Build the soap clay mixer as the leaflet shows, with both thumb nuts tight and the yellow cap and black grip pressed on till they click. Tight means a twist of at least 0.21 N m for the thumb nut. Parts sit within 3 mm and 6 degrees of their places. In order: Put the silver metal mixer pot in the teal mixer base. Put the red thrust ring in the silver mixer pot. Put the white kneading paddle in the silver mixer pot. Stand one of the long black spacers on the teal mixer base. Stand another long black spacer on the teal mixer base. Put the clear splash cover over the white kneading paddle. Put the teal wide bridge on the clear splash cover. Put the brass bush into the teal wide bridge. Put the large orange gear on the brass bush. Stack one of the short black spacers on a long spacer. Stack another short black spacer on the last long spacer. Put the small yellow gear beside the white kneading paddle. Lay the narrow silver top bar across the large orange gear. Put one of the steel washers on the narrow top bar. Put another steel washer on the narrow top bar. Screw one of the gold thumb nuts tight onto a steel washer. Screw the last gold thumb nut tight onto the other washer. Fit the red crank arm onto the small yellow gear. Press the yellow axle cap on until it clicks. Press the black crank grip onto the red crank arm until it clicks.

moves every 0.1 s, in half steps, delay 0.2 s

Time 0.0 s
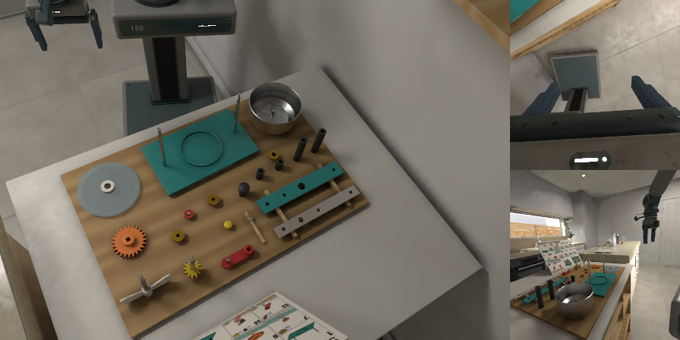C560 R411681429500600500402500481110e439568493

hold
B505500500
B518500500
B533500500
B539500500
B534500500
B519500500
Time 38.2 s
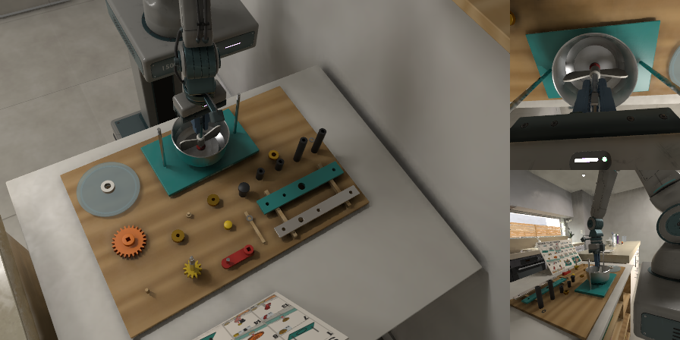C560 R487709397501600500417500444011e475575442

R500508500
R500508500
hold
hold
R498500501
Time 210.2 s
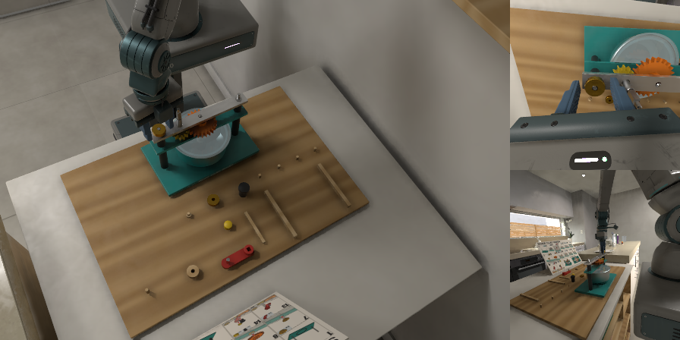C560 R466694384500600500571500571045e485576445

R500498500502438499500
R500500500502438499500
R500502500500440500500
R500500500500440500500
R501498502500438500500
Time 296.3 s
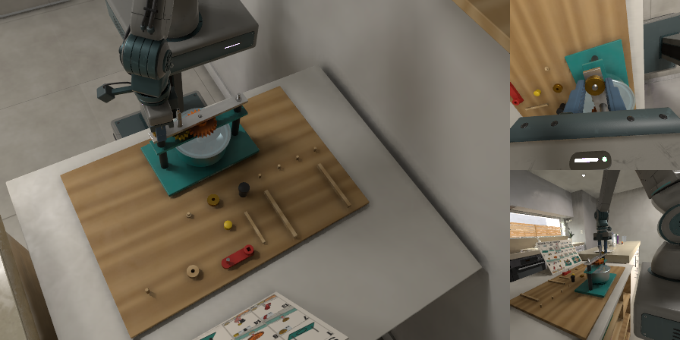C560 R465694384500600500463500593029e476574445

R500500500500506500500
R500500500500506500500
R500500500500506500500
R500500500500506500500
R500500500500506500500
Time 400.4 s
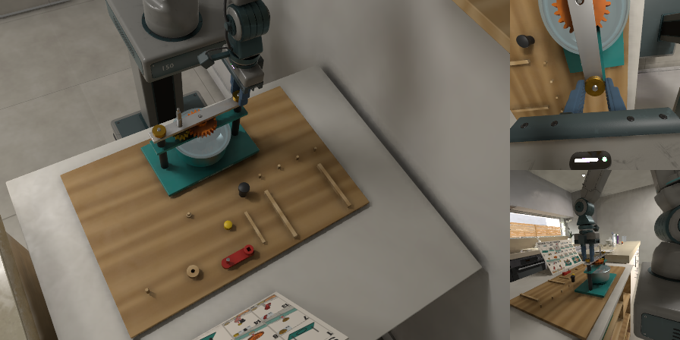C560 R509695413500600499458500591029e479570461

R500500500500586500500
R500500500500562500500
R498500501500534500500
R498500501500512500500
hold
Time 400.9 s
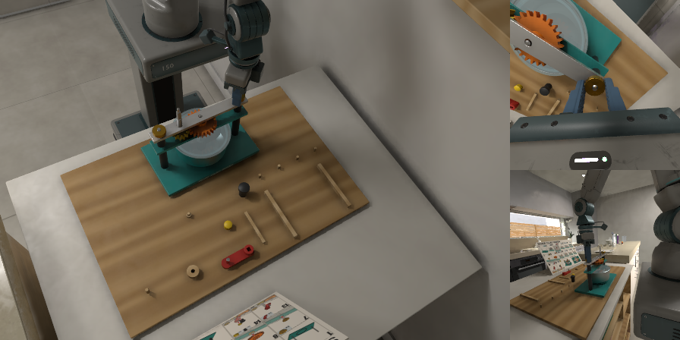C560 R509695413500600500532500595029e481570463

hold
R500500500500502500515
R500500500500502500513
hold
hold
hold
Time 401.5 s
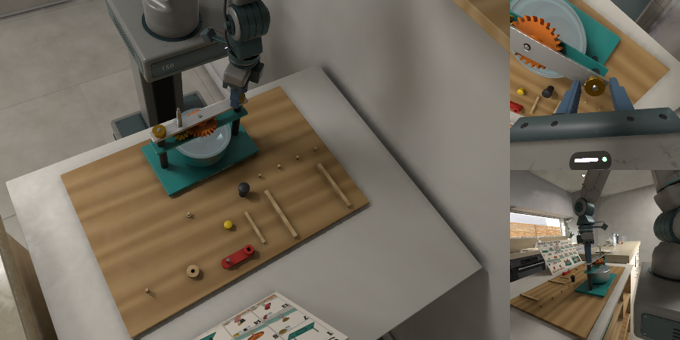C560 R509695413500600500534500594044e481570463

hold
R500492500
R500480500
R500464500
R499452496500496500500
R503452469500488500500
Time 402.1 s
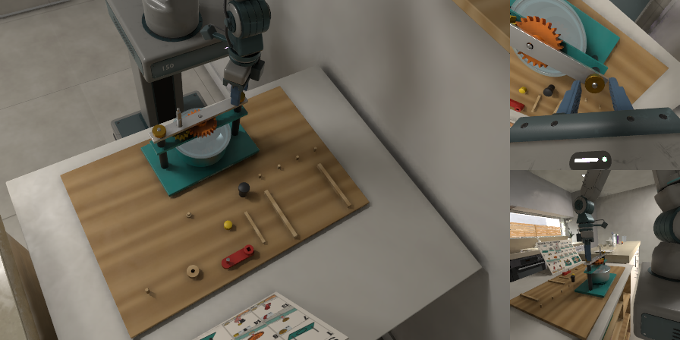C560 R509692413500600500535500594042e480569464

R509462441500480500500
R513480419500472500500
R513496409500468500500
R511506406500466500500
R512512403500466500500
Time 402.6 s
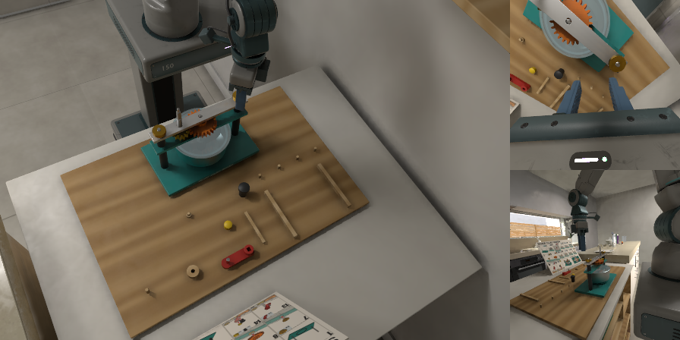C560 R511682399500600499518501598042e479569463

R514518403500468500500
R513524405500470500500
R512532407498472501500
R509538410498472501500
R509542410499472498500
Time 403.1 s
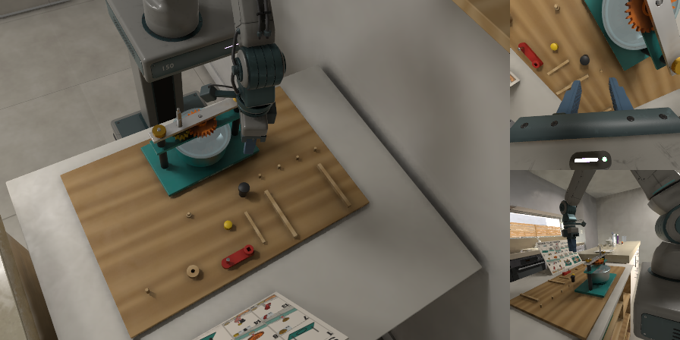C560 R514687373500600500488500599042e490578444

R511542408499474498500
R511542408499474498500
R512544410499474498500
R511552413499476498500
R510560418498478501500
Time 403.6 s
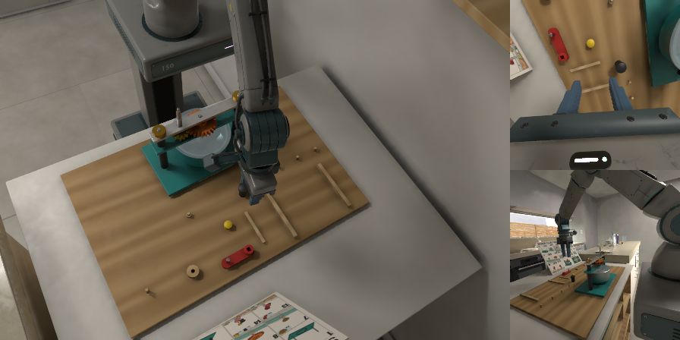C560 R517698349500600500463500593042e496594423

R508572434498482501500
R506584452497486499500
R501590470499490498500
R502588484
R502574496
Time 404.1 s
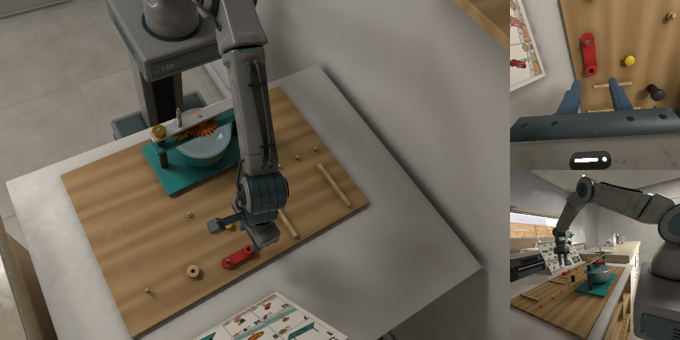C560 R519718331500600500447500585042e498616406

R500558500
R498538501
R500524500
R500510500
hold
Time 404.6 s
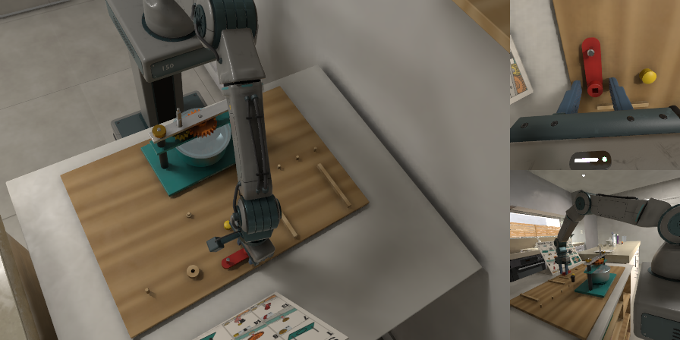C560 R519734330500600500446500584042e499627400

hold
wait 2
R500500500500500500460
R500500500500500500460
R500500500500500500477
hold
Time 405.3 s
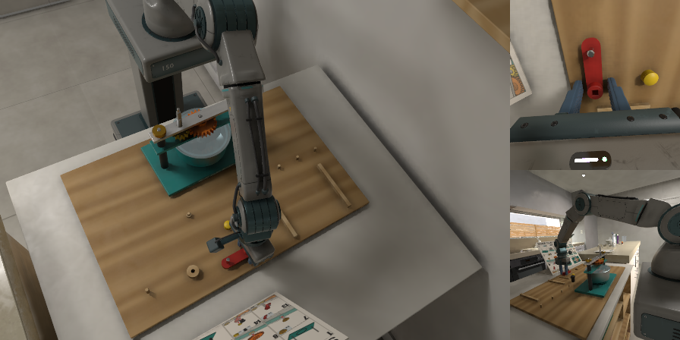C560 R519735330500600500446500584023e499628400

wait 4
R500492500
R501480502
R501462502
R498444501
R494424506500506500500
R490414514500512500500
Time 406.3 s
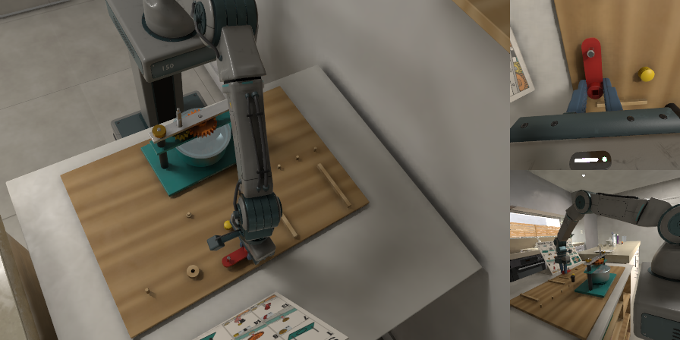C560 R519730330500600500446500584023e499625401

R485414524500522500500
R478424532500530500500
R474432537501534502500
R472438538501536502500
R472440538500536500500
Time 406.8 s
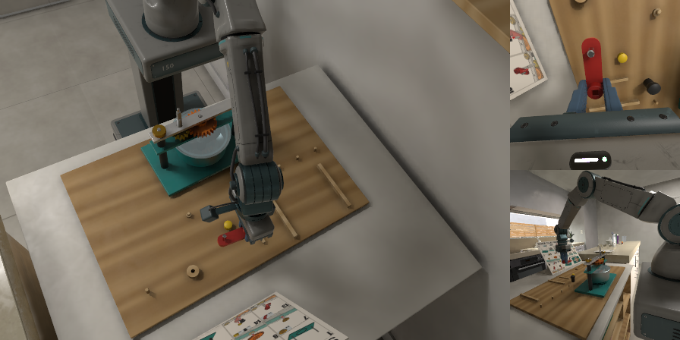C560 R516709335500600499460501592023e497609410

R471440536500534500500
R474440537503534501500
R477442537503534501500
R474442537500534500500
R471442539500536500500
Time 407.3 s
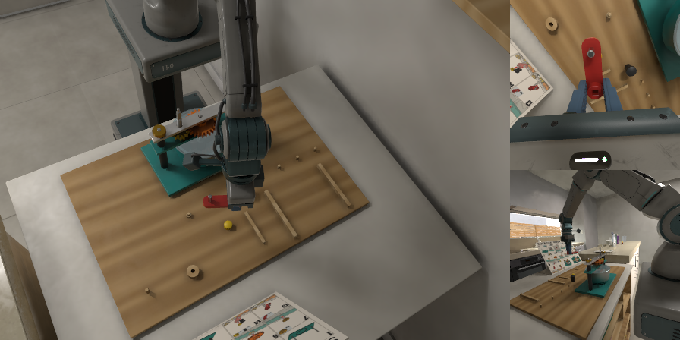C560 R509693345500600499492501600023e494595422

R469448540500536500500
R469456543501534502500
R465464548501534502500
R464470553500534500500
R459478557500534500500
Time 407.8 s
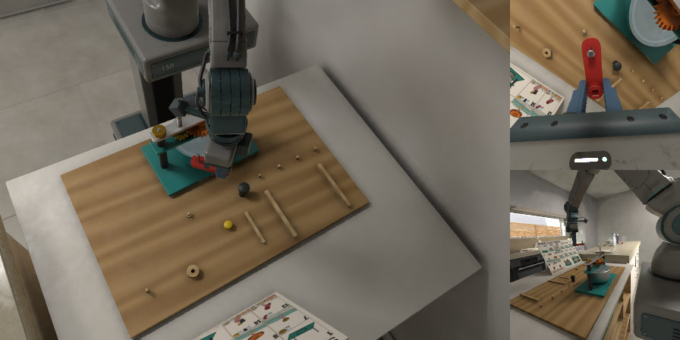C560 R501678356500600499525501597023e490583435

R457486558500534500500
R455490562503534501500
R454492565503536501500
R456492564500536500500
R455492562500534500500
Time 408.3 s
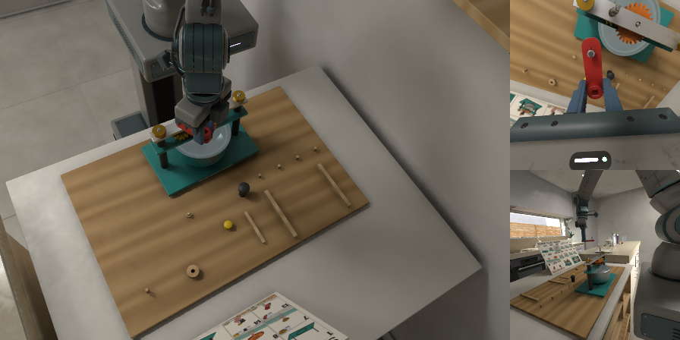C560 R490673371500600499555501584023e483574449

R457494561501532502500
R459498557501530502500
R470516545500524500500
R479532529500516500500
R492534513
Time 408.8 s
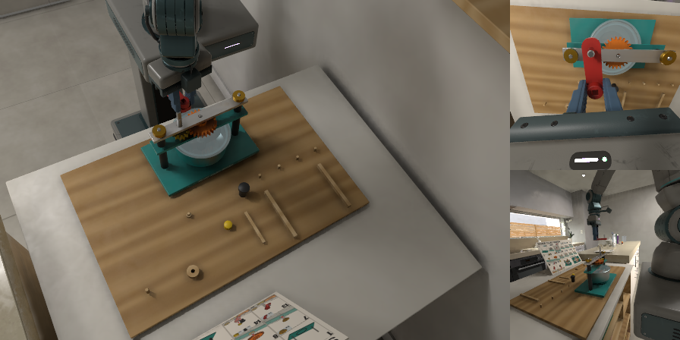C560 R479672388499600500578501563023e472568463

R498524504
R500510500500500500500
hold
R499500498
hold
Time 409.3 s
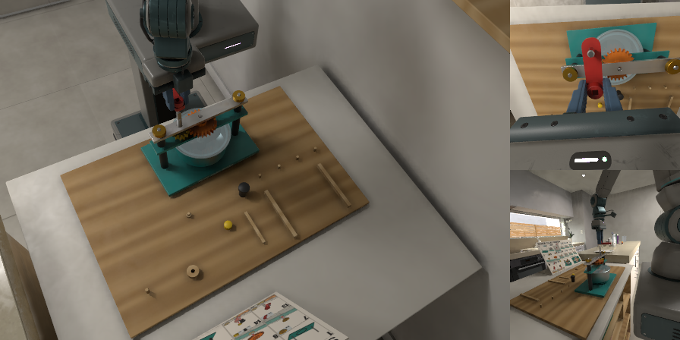C560 R476678391500600500582501557023e472568463

R500500500
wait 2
R500502500
R500504500
R500508500
R500510500
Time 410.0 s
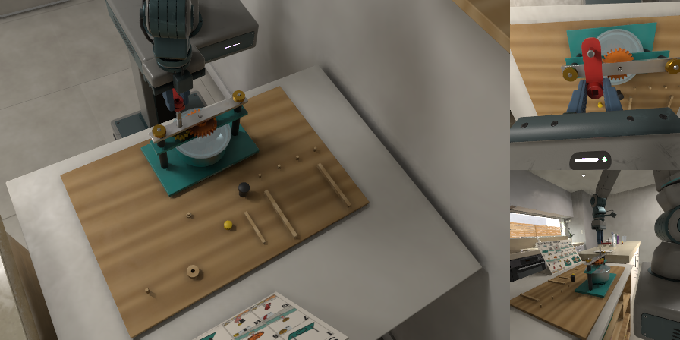C560 R476678391500600500582501557023e472568462

R500510500
R500510500
R500510500
R499510498
R499510498
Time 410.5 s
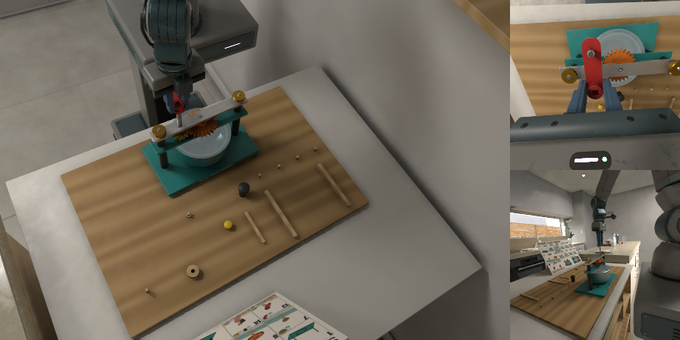C560 R476681391500600500582501557023e473569461

R500512500
R500512500
R498510501
R498510501
R500510500
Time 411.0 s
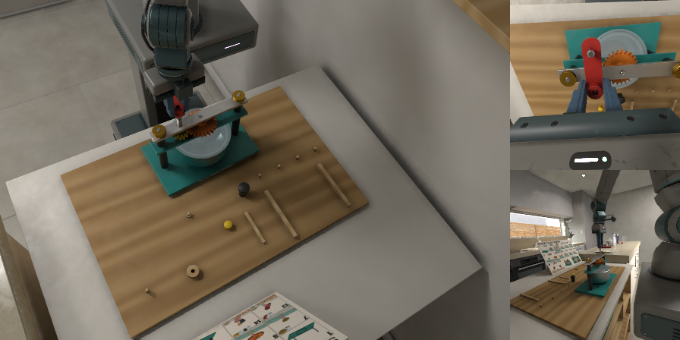C560 R476684391500600500582501557023e475570459

R500510500
R500510500
R500510500
R500510500
R500510500
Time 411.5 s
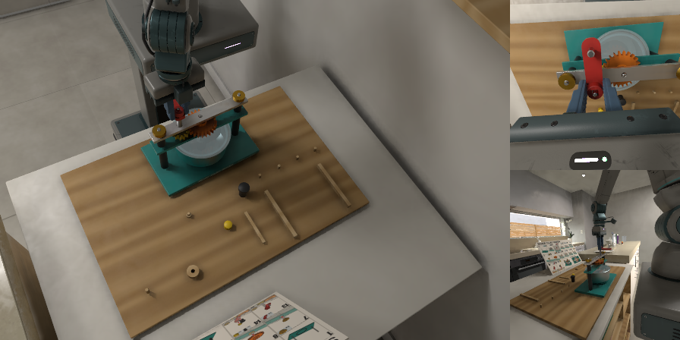C560 R476687391500600500582501557023e476570457

R500508500
hold
R500500500
hold
hold
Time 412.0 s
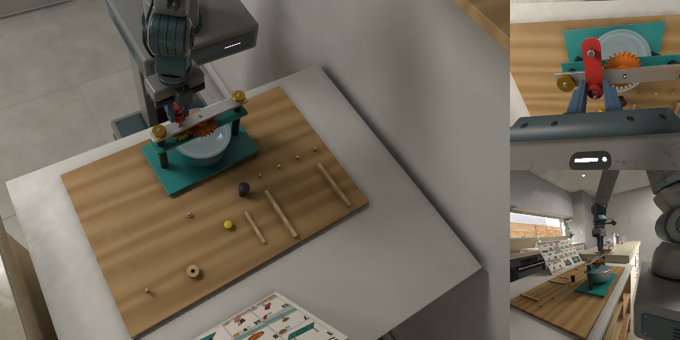C560 R476689391500600500582501557023e477571456

hold
hold
hold
R501500502500500500515
hold
R500500500
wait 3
R500492500
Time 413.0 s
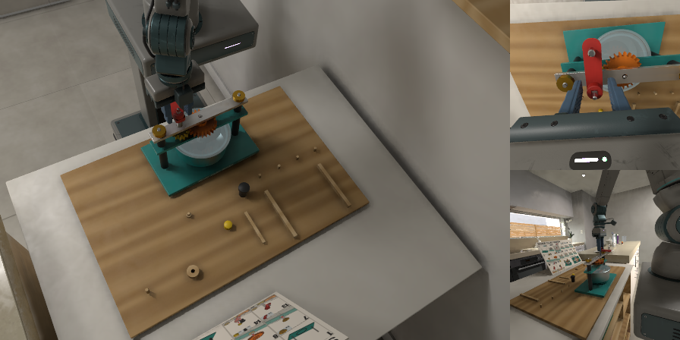C560 R476689391500600500582501557038e477571456

R500482500
R500464500
R502452496500498500500
R512456482500488500500
R524470464500478500500
R534488453501470502500
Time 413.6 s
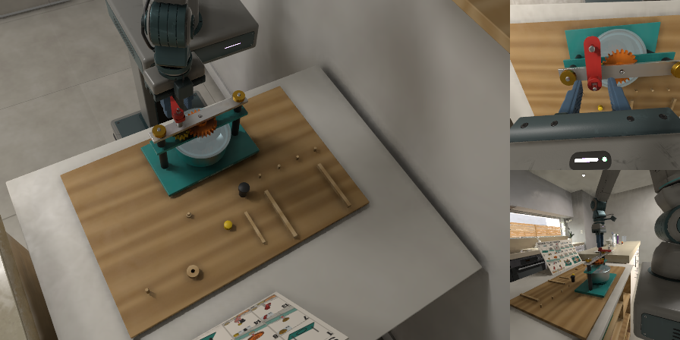C560 R476682391500600500582501557038e474569460

R536500449501466502500
R536508449500466500500
R533512449499466498500
R536518449499466498500
R535526452500466500500
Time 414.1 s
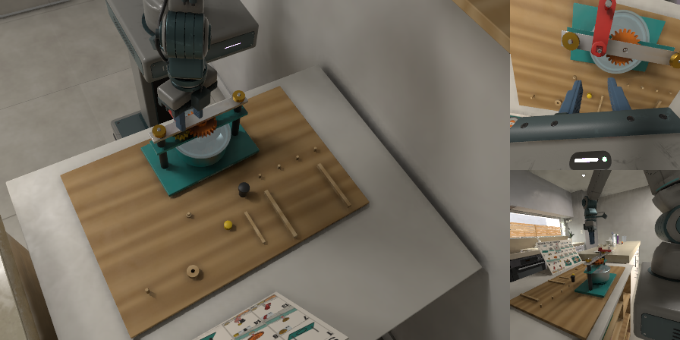C560 R484678379499600500564501577038e480572453

R535534452500466500500
R534540453500466500500
R534548453500466500500
R534554453499466498500
R532556452499466498500
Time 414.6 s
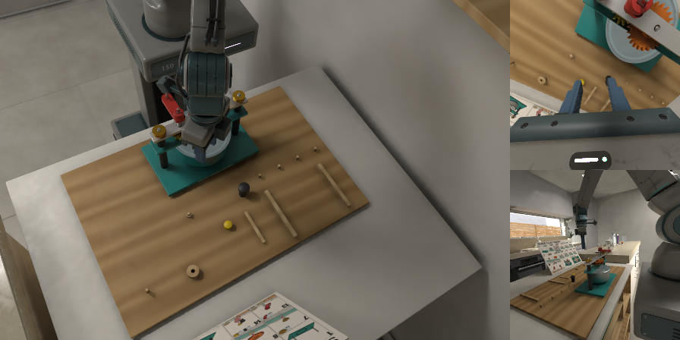C560 R494686366499600500536500593038e488580439

R532554452499466498500
R534556453500466500500
R532562454500468500500
R528574459499472498500
R522586468497478499500
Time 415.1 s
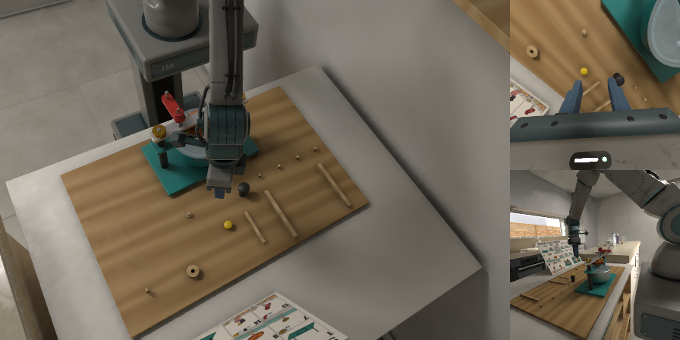C560 R502701353499600500504500600038e493592424

R514592481498486501500
R507590493500492500500
R501578497499498498500
R497562499
R498540501
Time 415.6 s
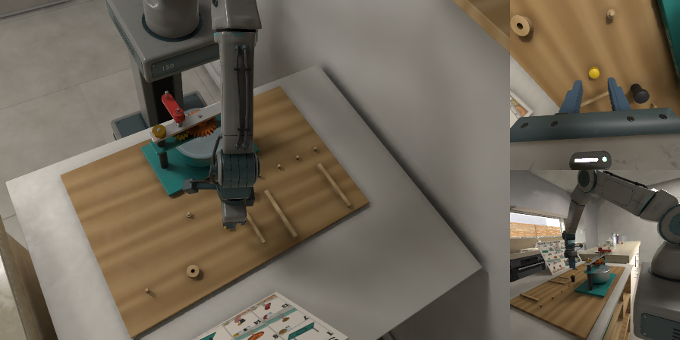C560 R508724346499600500486500599038e498608411

R501524502
R500510500
hold
hold
hold
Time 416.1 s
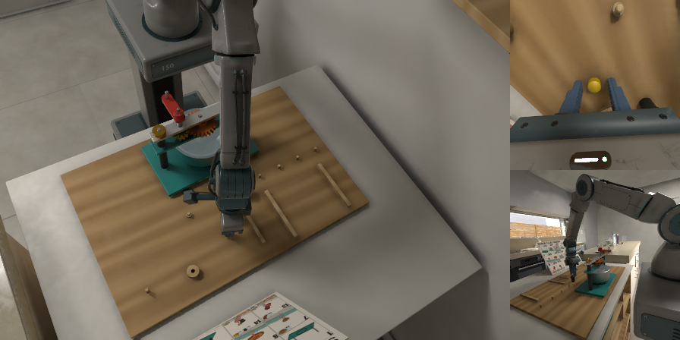C560 R507734346500600500486500599038e498614407

hold
R500500500500500500462
hold
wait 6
R500490500
R500480500
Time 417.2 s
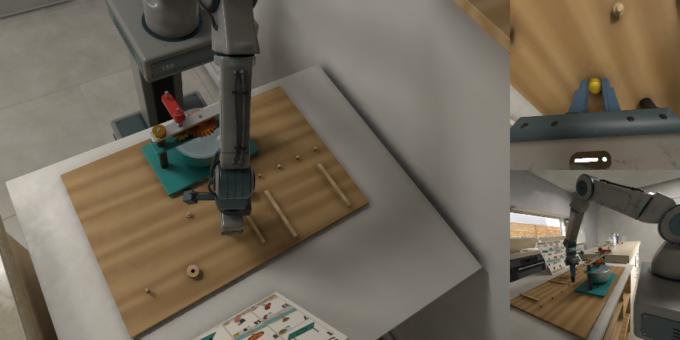C560 R507734346500600500486500599019e498614407

R501462502
R498444504
R491424508
R485410517
R479406529
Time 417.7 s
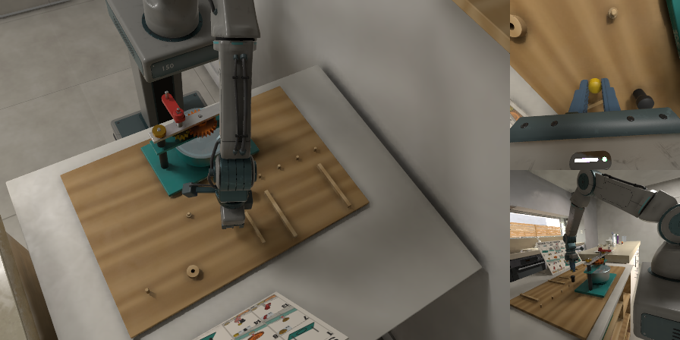C560 R507724347500600499486501599019e498609410

R474406537
R471408543
R471410546
R469412547
R465414548
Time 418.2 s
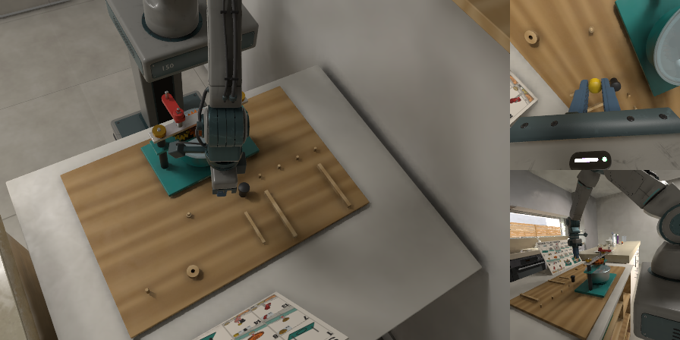C560 R501699356500600499486501599019e492591424

R459420554
R457428561
R450442570
R444456574
R442472578
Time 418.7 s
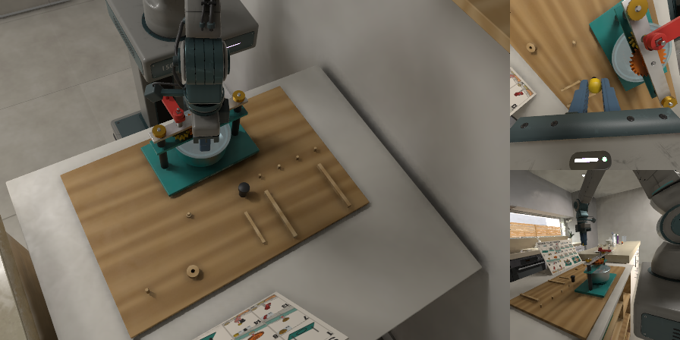C560 R490678371500600499486501599019e482576444

R443484577
R457506561
R474526540
R488532518
R496524505
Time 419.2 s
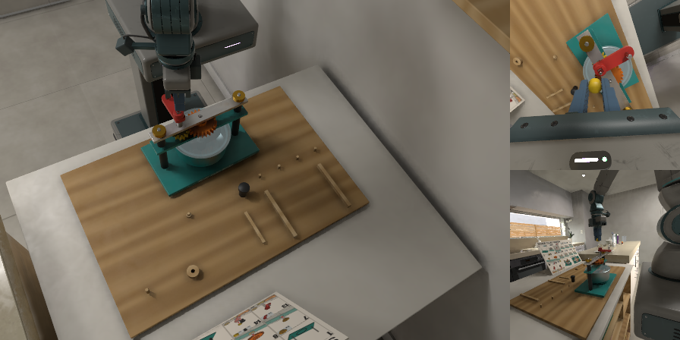C560 R477674389500600499486501599019e469568462

R498512501
R500504500
hold
hold
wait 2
R500502500
